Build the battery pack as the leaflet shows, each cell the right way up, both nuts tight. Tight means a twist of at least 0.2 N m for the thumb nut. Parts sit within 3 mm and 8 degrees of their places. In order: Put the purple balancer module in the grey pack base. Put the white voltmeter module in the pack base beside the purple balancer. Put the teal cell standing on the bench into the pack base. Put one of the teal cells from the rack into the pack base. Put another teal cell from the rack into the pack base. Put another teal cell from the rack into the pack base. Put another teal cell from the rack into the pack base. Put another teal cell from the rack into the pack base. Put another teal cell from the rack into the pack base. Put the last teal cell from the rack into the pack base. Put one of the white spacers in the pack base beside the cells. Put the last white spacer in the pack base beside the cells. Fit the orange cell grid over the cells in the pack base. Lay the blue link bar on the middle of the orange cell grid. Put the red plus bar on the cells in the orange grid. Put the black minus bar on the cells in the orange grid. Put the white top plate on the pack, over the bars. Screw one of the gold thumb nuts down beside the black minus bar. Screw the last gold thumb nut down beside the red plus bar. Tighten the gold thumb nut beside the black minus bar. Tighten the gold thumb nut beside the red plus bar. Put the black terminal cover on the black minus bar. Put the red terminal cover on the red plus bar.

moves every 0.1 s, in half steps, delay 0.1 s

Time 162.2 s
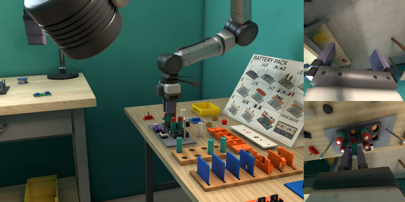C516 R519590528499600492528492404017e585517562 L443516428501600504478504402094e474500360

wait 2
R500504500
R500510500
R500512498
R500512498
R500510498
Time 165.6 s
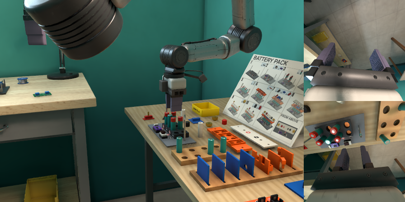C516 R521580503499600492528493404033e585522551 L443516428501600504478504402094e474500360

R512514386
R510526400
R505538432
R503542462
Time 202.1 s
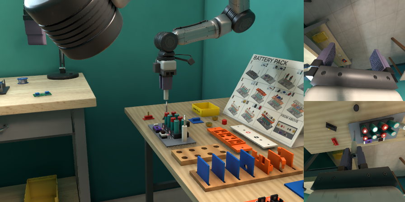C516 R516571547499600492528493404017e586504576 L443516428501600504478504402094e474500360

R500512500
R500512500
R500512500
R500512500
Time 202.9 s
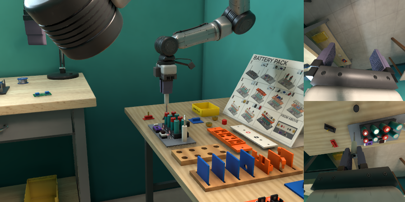C516 R516575547499600492528493404017e586505575 L443516428501600504478504402094e474500360

R500520500
R500536500
R500552500
R500562500
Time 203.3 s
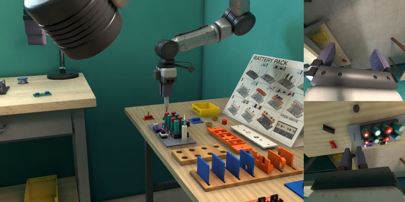C516 R516578547499600492528492404017e585507573 L443516428501600504478504402094e474500360

R500562500
R498554500
R498544500
R500530498
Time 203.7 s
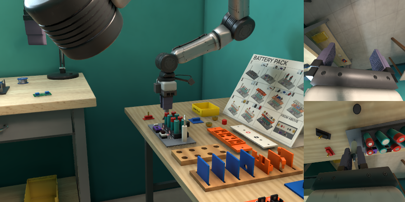C516 R516591547499600492528492404017e583512568 L443516428501600504478504402094e474500360

R500522498
R500514498
R500508498
R500504498
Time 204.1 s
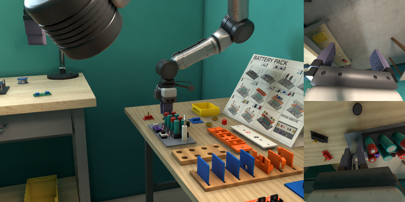C516 R516598547499600492528493404017e582514566 L443516428501600504478504402094e474500360

hold
hold
R500502500500500500515
R500500500500500500507
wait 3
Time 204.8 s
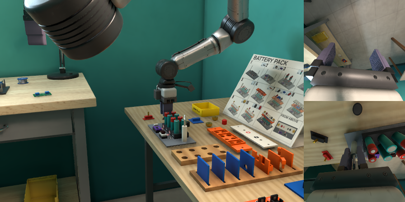C516 R516598547499600492528493404019e582514566 L443516428501600504478504402094e474500360

hold
hold
R498486500
R498470500
R502446502
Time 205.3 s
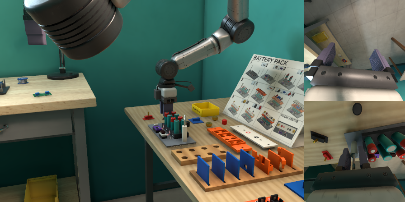C516 R516598547499600492528493404024e582514567 L443516428501600504478504402094e474500360

R506424501500498500500e519472528
R516410491500488500500e522464533
R527408479500478498540
R541430465500464498540
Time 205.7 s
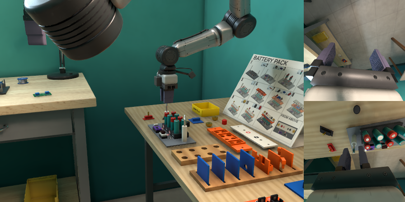C516 R518582546498600492531493405024e586508572 L443516428501600504478504403094e474500360

R554458456498452500540
R565488448498444500540
R570510446500442500540
R570524446500442500540
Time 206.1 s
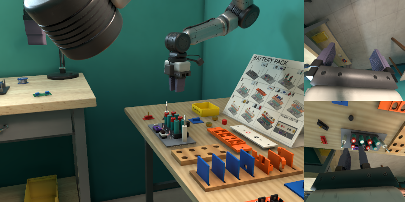C516 R529572539502600492560493420024e591499579 L443516428501600504478504402094e474500360

R570530446500442498540
R569530448500442500540
R570530446498442500538
R572528445500442500500
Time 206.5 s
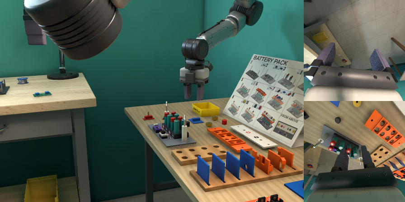C516 R544578531505600494588493453042e594498578 L443516428501600504478504402094e474500360

R570530444500442500500
R568532444500442500500
R566538446500444500500
R559548450500450498500
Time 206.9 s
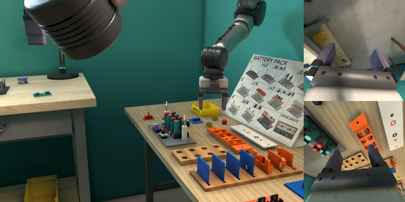C516 R557584521507600496600493494071e598500575 L443516428501600504478504402094e474500360

R547556456500458498500
R530558471500472500500
R519552485498484500500
R507536495
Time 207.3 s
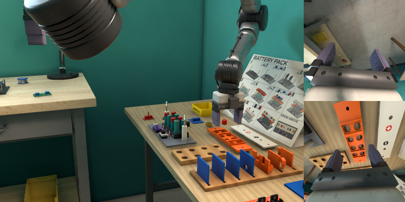C516 R566595513508600499597492525071e598506568 L443516428501600504478504402094e474500360

R500522498
R498512500
R500508502
hold
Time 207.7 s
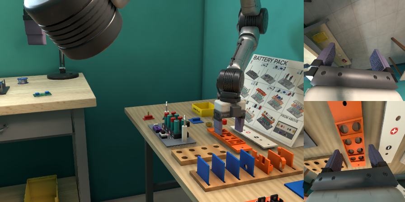C516 R567601512508600498596492528071e598508566 L443516428501600504478504402094e474500360

hold
hold
R499512504
R501524506
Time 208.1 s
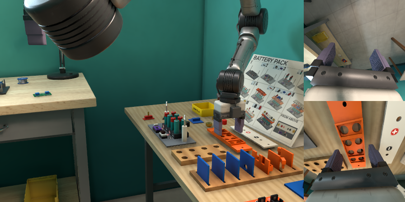C516 R567602512508600498596492527071e598509566 L443516428501600504478504402094e474500360

R499528504
R500524502500500500474
R500518500
R500510500
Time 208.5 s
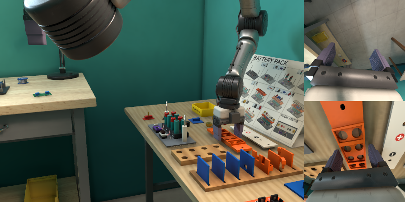C516 R567607513508600498596492527071e597510564 L443516428501600504478504402094e474500360

R500504500
R500502500
hold
hold
R500490500
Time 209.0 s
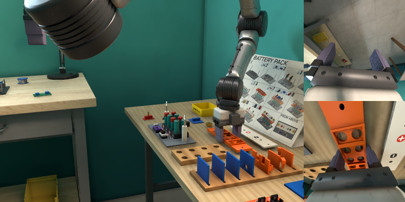C516 R567608513508600499596492527056e597511563 L443516428501600504478504402094e474500360

R498474500
R488454508
R473438515
R444432526
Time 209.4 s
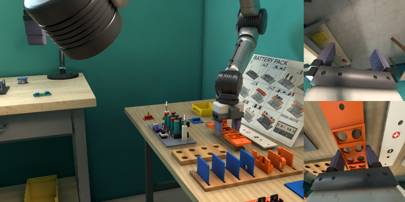C516 R565601514508600499596492527056e597509566 L443516428501600504478504402094e474500360

R422432534
R410438541
R408444543
R404448542
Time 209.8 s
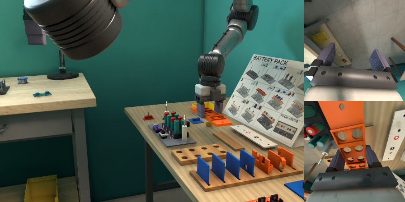C516 R549587522508600499596492527056e590504575 L443516428501600504478504402094e474500360

R400448541
R407458539
R418472535
R440496525
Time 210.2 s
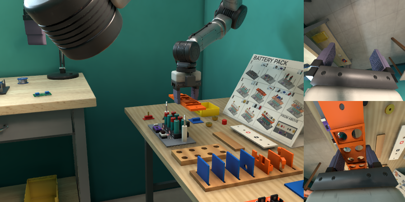C516 R529578530508600498596492528056e579501581 L443516428501600504478504402094e474500360

R462514515
R485522505
R496520501
R500514500
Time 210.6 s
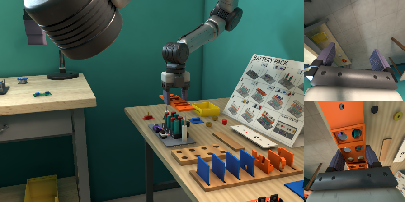C516 R522580533509600498596492527056e574503580 L443516428501600504478504402094e474500360

hold
R500502500e507506493
Re507504495
hold
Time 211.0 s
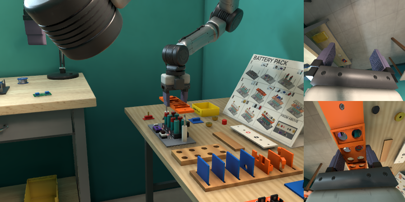C516 R522582533508600499596492527056e575504579 L443516428501600504478504402094e474500360

hold
R500500500
R500504500
R498510500
R498512500
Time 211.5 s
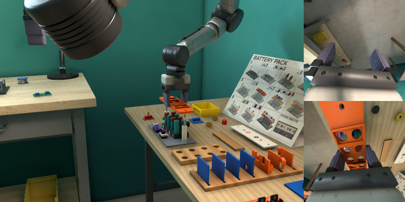C516 R522582533508600499596492527056e575504579 L443516428501600504478504402094e474500360

R498510500
R500510500
R500512500
R500512500
